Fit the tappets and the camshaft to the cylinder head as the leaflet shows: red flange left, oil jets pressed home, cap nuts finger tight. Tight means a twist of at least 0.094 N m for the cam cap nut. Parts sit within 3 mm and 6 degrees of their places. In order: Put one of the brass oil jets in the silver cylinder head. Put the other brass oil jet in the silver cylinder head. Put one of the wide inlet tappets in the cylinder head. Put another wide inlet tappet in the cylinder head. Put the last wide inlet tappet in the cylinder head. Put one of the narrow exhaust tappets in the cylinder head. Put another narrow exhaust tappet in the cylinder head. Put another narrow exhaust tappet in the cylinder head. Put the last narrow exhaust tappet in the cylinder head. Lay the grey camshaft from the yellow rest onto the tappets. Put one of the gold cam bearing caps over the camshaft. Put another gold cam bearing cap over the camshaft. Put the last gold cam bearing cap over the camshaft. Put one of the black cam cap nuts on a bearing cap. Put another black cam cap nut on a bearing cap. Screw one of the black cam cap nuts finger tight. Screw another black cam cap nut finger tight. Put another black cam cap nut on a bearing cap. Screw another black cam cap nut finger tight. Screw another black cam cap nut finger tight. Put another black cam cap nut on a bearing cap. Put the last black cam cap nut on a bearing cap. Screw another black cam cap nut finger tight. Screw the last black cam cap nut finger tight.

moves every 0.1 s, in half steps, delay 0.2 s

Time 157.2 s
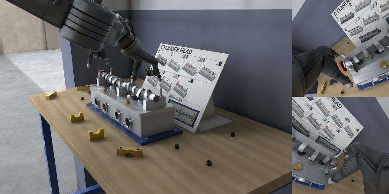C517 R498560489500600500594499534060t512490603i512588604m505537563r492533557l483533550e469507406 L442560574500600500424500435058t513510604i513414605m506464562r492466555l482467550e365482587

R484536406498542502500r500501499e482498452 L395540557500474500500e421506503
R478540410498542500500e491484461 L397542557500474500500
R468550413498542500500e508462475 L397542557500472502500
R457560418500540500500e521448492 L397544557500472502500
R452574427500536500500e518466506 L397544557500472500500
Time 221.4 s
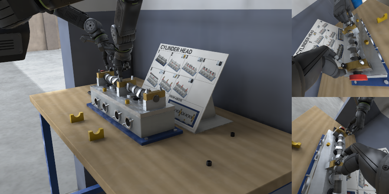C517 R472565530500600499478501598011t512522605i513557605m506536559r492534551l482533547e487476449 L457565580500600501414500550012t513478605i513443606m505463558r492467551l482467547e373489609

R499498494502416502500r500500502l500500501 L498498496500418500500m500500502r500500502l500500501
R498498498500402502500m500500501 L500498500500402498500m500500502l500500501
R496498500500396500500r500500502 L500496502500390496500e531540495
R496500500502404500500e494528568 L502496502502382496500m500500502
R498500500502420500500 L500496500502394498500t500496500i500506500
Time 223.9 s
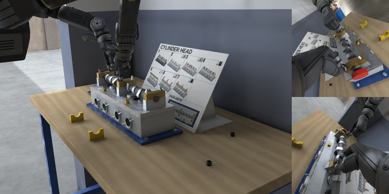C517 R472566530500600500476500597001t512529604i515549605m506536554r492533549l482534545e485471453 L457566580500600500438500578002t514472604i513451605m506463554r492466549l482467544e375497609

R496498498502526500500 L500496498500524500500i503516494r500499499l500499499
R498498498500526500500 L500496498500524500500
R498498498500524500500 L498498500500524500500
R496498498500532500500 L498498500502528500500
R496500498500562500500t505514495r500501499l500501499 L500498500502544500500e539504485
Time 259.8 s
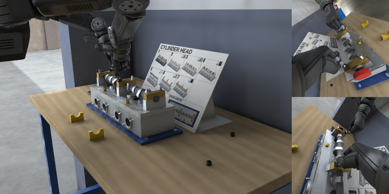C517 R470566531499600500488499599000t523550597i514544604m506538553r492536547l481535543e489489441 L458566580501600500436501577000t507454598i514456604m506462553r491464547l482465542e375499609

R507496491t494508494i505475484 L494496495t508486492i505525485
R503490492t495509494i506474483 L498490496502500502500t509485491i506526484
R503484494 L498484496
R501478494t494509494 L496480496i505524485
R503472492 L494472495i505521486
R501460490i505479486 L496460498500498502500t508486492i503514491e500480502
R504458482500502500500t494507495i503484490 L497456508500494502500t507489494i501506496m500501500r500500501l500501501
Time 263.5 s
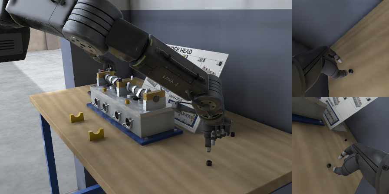C517 R541593436500600500546500589017t513519605i513560606m506537562r492534556l482533550e473507399 L445592653500600500420500440017t512481605i513440606m506463562r492467556l482467550e372506609

hold
R498498504 L496498502
hold
L496500502
L496500500
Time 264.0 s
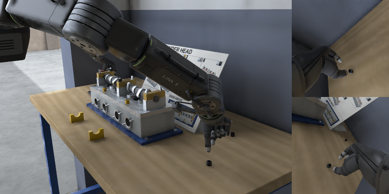C517 R541593437500600500546500589017t513519605i513560606m506537562r492534556l482533550e473507399 L445592654500600500420500440017t512481605i513440606m506463562r492467556l482467550e372507609

hold
hold
R496508500502492500500 L498506498500490500500
R496516502502480500500 L498514498500480500500e508518497
R498522502500470500500e513538529 L498518498500470500500
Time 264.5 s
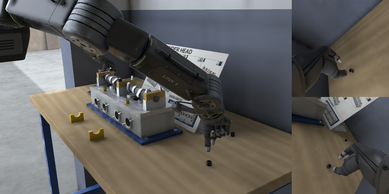C517 R541593437500600500546500589017t513519605i513560606m506537562r492534556l482533550e473507399 L445593654500600500420500439017t512481605i513440606m506463562r492467556l482467550e372507609

R498522502500462500500e513544535 L496518498500462500500
R496522500500460500500e514546541 L496516500500458498500
R496522500500462500500e516546548 L496514500500458498500
R496526500500470500500e514546549 L496514500500458498500
R496532500500480500500t500504500i500496500e510548549 L496516500500462500500
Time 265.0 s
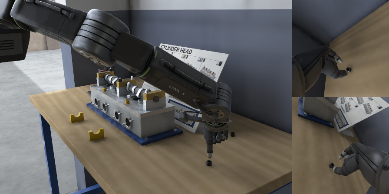C517 R541598437500600500522500598017t513519605i513560606m506537562r492534556l482533550e476515405 L445597654500600500439500421017t512481605i513440606m506463562r492467556l482467550e373510609

R498534502500490500500t500506500i500494500 L498524498500470500500
R498530502500496500500t500506500i500494500 L498530498500480500500t500497500i500504500
R496520502t500505500i500493500 L498532498t500495500i500506500
R496508500t500505500i501493500 L496530500500496500500t500495500i500506500
Rt500505500i501493500 L496518498t500495500i500506500
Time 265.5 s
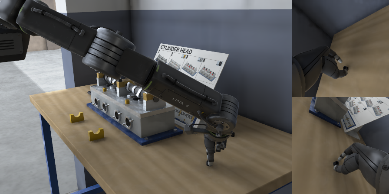C517 R541605437499600501509499600008t513524605i513554606m506537562r492534556l482533550e478524414 L445602654500600499460500408014t512479605i513442606m506463562r492467556l482467550e378514607

Rt500503500i501494500 Lt500496500i501506500
Rt500505498i501494497r500500499 Lt500496500i501507500
Rt501509497i502490496m500500498r500500498l500500498 Lt500495500i501507500
Rt501514495i502488494m500500497r500500497l501500498 Lt500497499i500504499
Lt501493497i501508496m500501499r500499498l500500499
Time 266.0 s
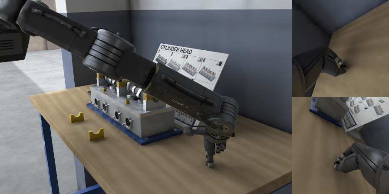C517 R541606437500600501509499600003t513527605i514548606m506537562r492534555l482533550e478525416 L444605654500600500461500408004t512474605i513451606m506463562r492467556l482467550e379517605

Ri501487496m500500497r500500498l501500498 L498500500t501488496i502512494m500500497r500500497l501500498
Ri502487496r500500498 Lt502487496
Rt502512496m500500497r500500498l500500498 Lt502486496i502512495m500500497r500500498l501500498
Li502512496m500500497r500500498l501500498
Rm500500497r499500498l500500498 Lr500500498
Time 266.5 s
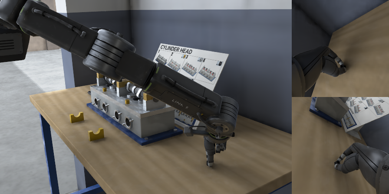C517 R541606437500600501509499600002t512528604i513549606m506537558r492534552l483533547e478525416 L444605654500600500461500408003t512473604i513452605m506463559r492467553l483467548e380517605

Lm500500497r500500498l500500498
R494496499m500500498r500500498l500501498 L496498500
Li502514495m500500498r500500498l500500498
Lm500500498r500500498
Rm500501499r500501499l500501499
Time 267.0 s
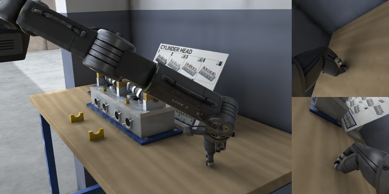C517 R541606437500600501509500600002t513528604i514549606m506537554r492534549l482534544e478525415 L444605654500600500461500408002t513472604i513452606m506463555r492467550l482467546e380517605

hold
R498498500
R496484500 L498482498m500499499r500499499l500499499
R494458503500498500500t503512496r499501499 L498456496
R489432515500496500500e487458447 L498430482500502500500
R477416534500490500500e487450445 L498414460500506500500
R465412553500484500500 L500410438500510500500r499499499l500499499
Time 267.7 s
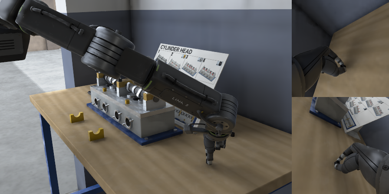C517 R540603437500600500509500600002t513528604i514549606m506538553r492535548l482535543e477523412 L444602654500600500461500408003t513472604i513452606m506462553r492466548l482467544e378515606

R456416570500480500500 L501412422500514500500e456448516
R449426580502478500500 L502420412500514500500e465450511
R448430586502476500500 L502424406498516502500e471458507
R446434590502474500500 L503428402498516502500
R446436590502474502500 L503430400498516502500
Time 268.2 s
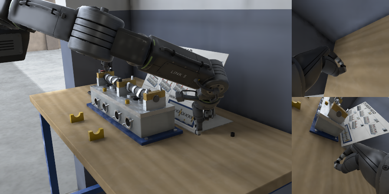C517 R533585450500600500497500600002t514528604i514549606m506538553r491536547l482535543e474511401 L445583640501600501454501411003t513472604i513452606m506462553r491465547l482466543e367503611

R444438591502474502500 L503432398498516500500
R444438591500474502500t500512496i502486494 L503432398498516500500
R443440593500474500500 L501436396498518502500e502472498
R444442591500474500500 L501438394500518502500
R443444593502474500500e527490541 L503444394500518502500
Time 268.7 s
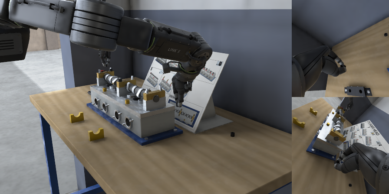C517 R521570470500600500477500597002t514528604i514548606m506538553r491536547l482535543e475507401 L446567618501600500444501417003t513472604i513452606m506462553r491465547l482465543e362496611

R443448593502474502500e528492547 L503452394498518500500
R441452593502474502500e529492553 L502470408498514500500
R441460593500474500500 L502494432498510502500
R449474582500478500500 L500508458498506502500
R462494561500482500500 L500508480
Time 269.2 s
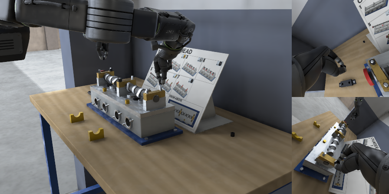C517 R509558492500600500458500591002t513528604i514548606m506538553r491536547l482535543e481505410 L447555595501600500433501426003t513472604i513452606m506462553r491465547l482465543e365491611

R477506536
R487508515 L498498496500502500500
hold
R498500498502500500500
hold
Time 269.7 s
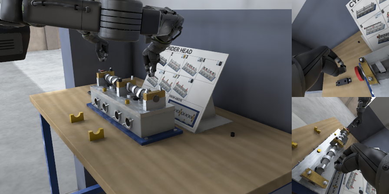C517 R501556504500600500447500585002t513528604i514548606m506538553r491536547l482535543e484506419 L447557589500600500431500428003t513472604i513452606m506462553r491465547l482465543e368492611

hold
R498498500
B497497500
B489487500
B480476500
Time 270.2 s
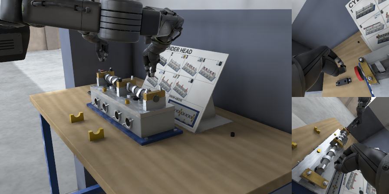C517 R501556504500600501447499585002t513528604i514548606m506538553r491536547l482535543e484506419 L447557589500600500431500428003t513472604i513452606m506462553r491465547l482465543e368492611

B476471500
B478474500
B486484500
Rt502512496i501487495
hold
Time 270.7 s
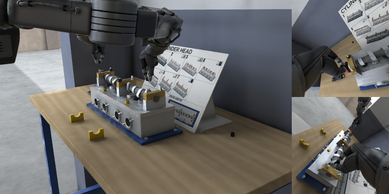C517 R499556488500600501447499585002t513528604i514548606m506538553r491536547l482535543e482506404 L445556573500600500431500428003t513472604i513452606m506462553r491465547l482465543e366492596

hold
hold
hold
hold
hold
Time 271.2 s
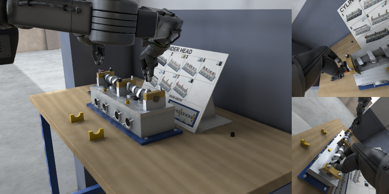C517 R499557490500600500447500585003t514528604i513548605m506538553r491536547l482535543e482506403 L445557574500600499431499428003t513472604i513452606m506462553r491465547l482465543e366492594

hold
hold
hold
L496498498
hold
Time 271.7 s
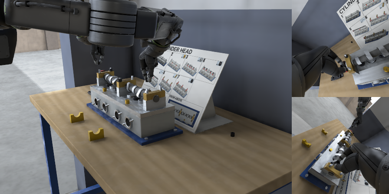C517 R499556488500600501447499585003t514528604i513548605m506538553r491536547l482535543e482506403 L445557573500600500431500428003t513472604i513452606m506462553r491465547l482465543e366492594

R496504498
R496512498
R496514498498500500500
hold
R496502498
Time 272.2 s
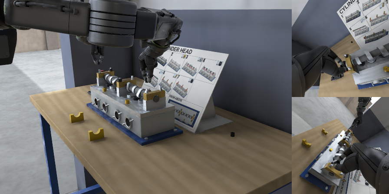C517 R498557488500600501447499585003t514528604i513548605m506538553r491536547l482535543e482507403 L445557573500600500431500428003t513472604i513452606m506462553r491465547l482465543e366492594

R496500498t500512496
hold
hold
hold
hold
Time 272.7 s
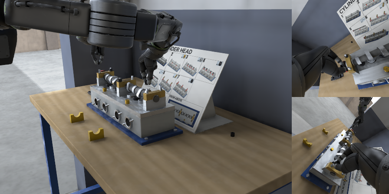C517 R498559488500600500447500585003t514528604i513548605m506538553r491536547l482535543e482507403 L445557573500600500431500428003t513472604i513452606m506462553r491465547l482465543e365492594

R500500500
hold
hold
hold
hold
Re504484504
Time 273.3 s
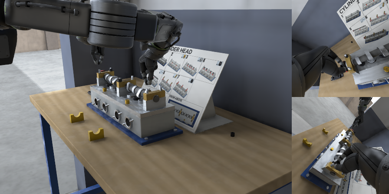C517 R498559488500600500447500585003t513528604i513548605m506538553r491536547l482535543e482507403 L445557573500600500431500428003t513472604i513452606m506462553r491465547l482465543e365492594

Re506464505
Re509450511
Re509448513
Re507448513 Le500502500
Re505448516
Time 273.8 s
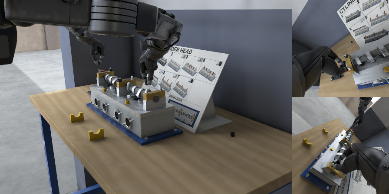C517 R498559488500600500447500585003t513528604i513548605m506538553r491536547l482535543e483502403 L445557573500600500431500428003t513472604i513452606m506462553r491465547l482465543e366492594

Re504452518
hold
hold
hold
hold
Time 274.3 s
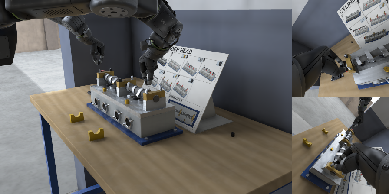C517 R498559488500600500447500585003t513528604i513548605m506538553r491536547l482535543e483491406 L445557573500600500431500428003t513472604i513452606m506462553r491465547l482465543e365492594

R496506498500498498500 L502510498
R492514499 L502520500
R494516499 L502526500
R496514500 L500524500
R498512498 L500520500
R496510498 L498516498
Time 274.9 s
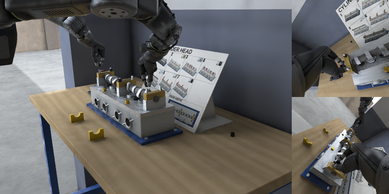C517 R498561488500600500446500584003t513528604i513548605m506538553r491536547l482535543e484492406 L445560573500600500431500428003t513472604i513452606m506462553r491465547l482465543e367493594

R498506498 L498510498
R498502500
R498502500 L498500500
hold
hold
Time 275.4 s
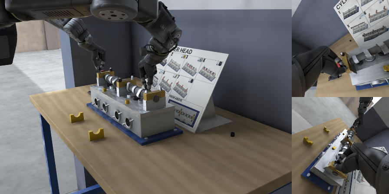C517 R498563488500600500446500584003t513527604i513548605m506538553r491536547l482535543e484493406 L446563573500600500431500428003t513472604i513452606m506462553r491465547l482465543e367495594

R498508500t501515495i503485494r500501500 L498506500t502485495i503516493r500499500l500499500
R498514500500508500500t501516495 L498512500500508500500
R498514498500544500500 L498512500500544500500
R500510496500582500500e487466469 L498506500500580500500e449490508
R496500496500592498500i501484493 L496498498500590498500t501484495i503515494
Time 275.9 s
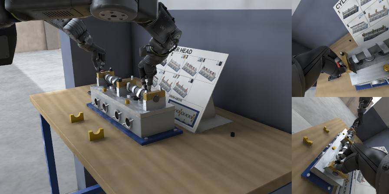C517 R498564488500600500448500585002t513528604i515548605m506538553r491536547l482535543e484493406 L446564573500600500430500429003t513472604i513452605m506462553r491464547l481465543e367495594

R496496498502580498500t503513495 L496496500500578498500
R498496498502566500500 L496498500500566498500
R498496496502560500500e496442522 L498498500500562500500
R494496495502564502500e496490496 L496498500500566500500
R494498497502572500500e499550472 L496498498500574500500
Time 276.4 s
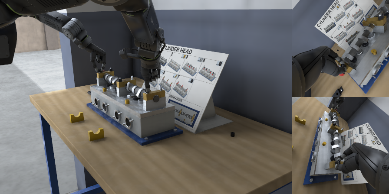C517 R498566488501600499504501600002t512529604i513549606m506538553r491536547l482535543e482483404 L445565573499600500402499479003t513472604i516452606m506462553r491464547l481465543e358493595

R496496498502578498500e499580464 L498498498500576498500e508488499
R500494496502562496500t505513496 L498498500500560498500
R500494496502536498500e499538488 Lt503486495i500517493
R498496498 L498498500498512498500
hold
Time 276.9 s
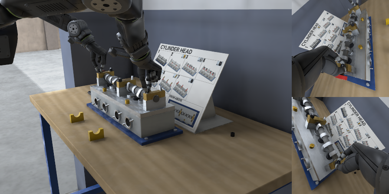C517 R498565488500600500554500584002t512529604i513549606m506538553r491536547l482535543e481489399 L446565573499600501405499532002t512472604i517452606m506462553r491464547l481465543e357490595

hold
R496496498500532500500 L496498500502536502500t504485495e504532502
R496496498500566500500 L496498500502572502500
R496496500500592498500 L496498498500600500500
R496496500500602498500t502512496i503484494e524510572 L496498498498610498500t504486495i498518492
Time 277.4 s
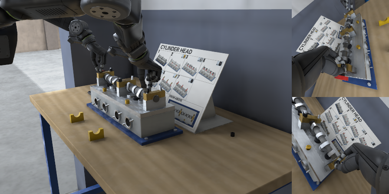C517 R498565487500600500563500578002t513529604i513549606m506538553r491536547l482535543e481492399 L446565573500600501409499542002t513472604i519452606m506462553r491464547l481465543e358492595

R496496500500576498500t500506498i501493498 L496498498496606498500
R496496500500534498500t499500500i500501500 L496498498498592500500
R496498500500476498500t500499500 L496498500498574500500t503486495i501517493e561510487
R496498500498428500500t501499500i499502500 L496498500500558500500t502487496i502515494
R496498498498396500500t501499500i499502500e479484442 Lt500494499i501507498
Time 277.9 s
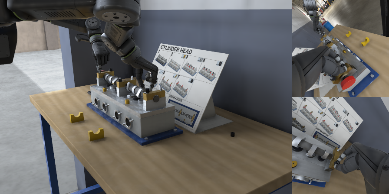C517 R498565487500600501596500530004t513527604i513550606m506538553r491536547l482535543e485494409 L446565572500600500465500594002t516471604i514451606m506462553r491464547l481465543e369500594

R498496498500384500500t500497500i499504500 L496498500502508502500t499500500i501500500
R496496498502388500500t500495500i500506499m500498503r500498502l500500502e485480467 L496500500502474502500t499501500i500499500
R498496500502400500500t500497500m500499503r500499502l500499503 L496500502500444500500t499502500i500499500
R500496500502408500500t499498500i500502500m500499506r500498505l501498505e500492502 L496500500500422500500t499502500i500499500
R502496502502412500500i500499500m500500505r500499503l500499503e504522504 L498498500500414500500t500504499i500497499
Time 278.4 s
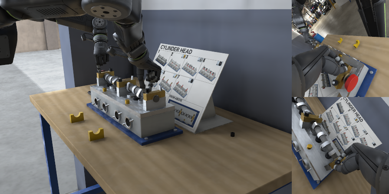C517 R498566487500600498552501586009t513524605i512555606m506538554r491536548l482535543e481491399 L445565572500600500484500599005t516473605i514449606m506462553r491464547l481465543e374500593

R502496502502410500500m500500503l500500503 L498498500500410498500t499504500i500494499m500501504r500500501l501502502
R500496500504408502500m500500502r500500502l500500501 L498498500500408498500t498503500i499494499m500502506r500502505l500501502
R498498500504406502500m499500502l500500501 L498498498500406498500i499497499m500502506r500501504l500501504
R496498502502406500500l500500501 L496498498498406498500i499500500m499500505
R496498502502414500500m500500502r500500502 L496498496498406498500t499500500m499500504r500500502l501502503e474496502
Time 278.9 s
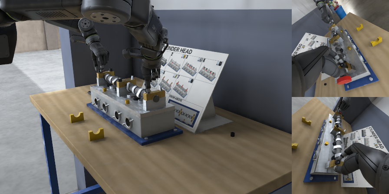C517 R498565487501600499483502599011t512522605i513556605m506536560r491534552l482533548e481495399 L445565573499600501427499568011t515477605i514443605m506463556r491465549l482466544e360497595

R498498500502426500500l501500501 L497498494498404498500t499500500m500500502l501501503
R498498500500438500500e513506553 L498496498500398498500i500501500m500500502r500500502e490542499
R498498498500448500500r500500501 L502494500500390496500r500500502
R498498500500458500500t500505500i500496500 L502496502502382496500l500500501
R498498498498470500500 L502496500502380498500r500500501e567522496
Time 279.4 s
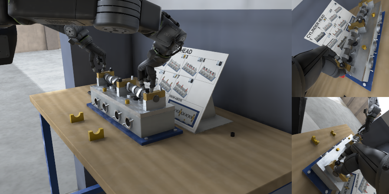C517 R498565487500600501427500569011t512522605i513556605m506536562r491534555l482533550e485500410 L445566572498600500400498500012t513478605i513443605m505464562r491466553l482467549e354497595

R498500498498482498500t500505500i500495500 L500496498502398498500t500495500i500505500r500500501
Rt500505500i500495500 L500498498502434498500e557504493
R498500498500520500500t500505500i501495500e499496490 L498500498502466500500t500495500i500506500
R498498500500564500500t500505500i500500499 Lt500495500i501506500
R498498498500602500500t500505498i501494498e482482426 L496498500502520502500t500500499i501506500
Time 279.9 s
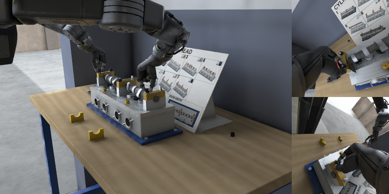C517 R498565487500600500414500551003t513528605i513552606m506536562r491534556l482533550e486500415 L445565573501600499430500428007t513474605i513447606m505464563r491466555l482467550e365502594

R498498498502620500500t502510496i502488496m500500498r500500498l500500498 L498498498502564502500t500498499i500503499
R498498498502618500500t503514494i503483494m500500497 L496500500500594500500t500492498i501507497m500500499
R498498500502608498500r500500497e484460456 L496500500500602500500t501487496i502513495m500500497r500500498l501500498e441478507
R496498498502598498500m500500497l501500498 L496500500500598500500t501485495i503516494
R496498498504594500500m500500497r500500498 L498498500498594500500i503517493m500500497r500500498
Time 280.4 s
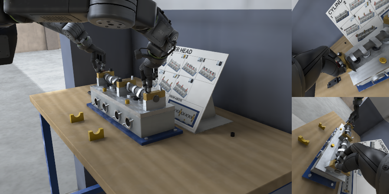C517 R498565487501600499468502595001t512531604i514551606m506536561r492534554l482533548e482496402 L445565573499600500414499448003t513472604i513450606m505464563r491466555l482467550e360501595

R496498498504592500500r500500498l501500498 L498498500498592500500m500500497r500500498l501500498
R496498500504592500500m500500497r500500498l500500498 L498498500498594498500r500500498
R498496500502596498500 L498498500500596498500t501488496i503517494m500500497r500500498l500500498
R498496500502602498500i501485494m500500497r500500498l500500498 L500498500498600498500
R498496500502610496500 L500498500498608498500m500500497r500500498l500500498
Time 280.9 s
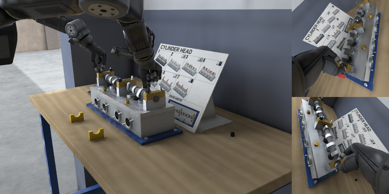C517 R498565487499600499541501591000t512531604i514551605m506537557r492534551l483533546e480491398 L445565573498600500402498521001t513470604i513449606m505463558r492466552l483467547e355496595

R498498500502616496500t502512496i501486495e528518573 L498498498496616498500
R500498500500588496500t500505498i501494498 L498498498496612498500
R500496500500540498500t499500500i501501500m500500501r500500501l500500501 L498498496496598500500m500499498r500499498l500499499e579514487
R498498500498478500500t500500499i501502500e497490490 L498498496498576500500
R498498498498428500500t500500499i500503500 L498496496500560500500t501489496i501515494
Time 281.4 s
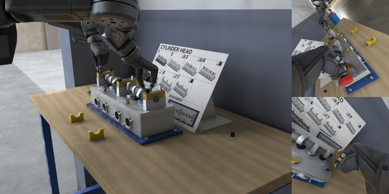C517 R498565487500600501594500533001t513529604i513550605m506537554r492534549l482533544e484496407 L445565573500600501451499587001t513470604i514449606m505463554r492466550l482467545e365501594

R498498496500396500500t500500499i500503500 Lt500495499i500507498m500500501
R498498496500384500500t500497500i500504500e479476448 L498498498502510500500t500499500i500499500r500501501l500501501
R498498498502388500500 L498498500502476500500t500500499i501498500m500501501
R498496500502400500500 L498500500500444500500t500500499i501497500e463494509
R500494500502410500500m500500501r500500501e501474508 L498500500500424500500t500501499i500497500
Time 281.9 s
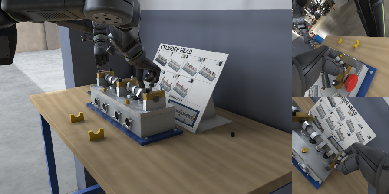C517 R498566487500600499566501575006t513527604i514555605m506537555r492533550l482533545e481493399 L445565572500600500489500599003t513472605i513450606m505463554r492465548l482467544e374502592

R502494500502414498500t500498500i499500500m500500504r500500502l500500502e503510506 L496498500500416500500t500503500i500496500e443486511
R502498500502414500500m500500505l500500503 L496500500500414498500t500505501i499496500m500500504r500500503l500500501
R500496500504410500500m500500505r500500502 L498496498498410498500m500500505
R498498502504404502500m500500502r500500502l500500502 L498498498500406498500m500500505r500501503l500499503e455472506
R496498502502402502500m500500502 L496498498500400500500t500501500i499500500m500500502r500500502l500500503
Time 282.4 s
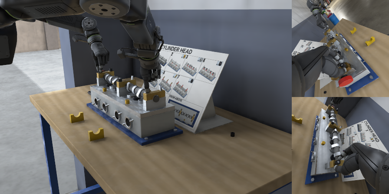C517 R498565487501600498499502600010t512524604i513556605m506536558r492533552l482533547e481491399 L445565573499600501439499580009t512475604i514444606m505464555r492466550l482467545e363500595

R496498502502410502500r500500502l500500501 L496498498498400498500m500500502r500500502e474490502
R498498500502422500500t500499501m499500502l500500501 L498498496498398498500m500500502
R498498500502436500500 L498498498498394498500r500500502l501500501
R498498500500446500500r500500501l501500501e512500549 L500496498500386496500m500500502l501500501e518534498
R498498498498458498500t500505500i500496500 L500496500502382496500
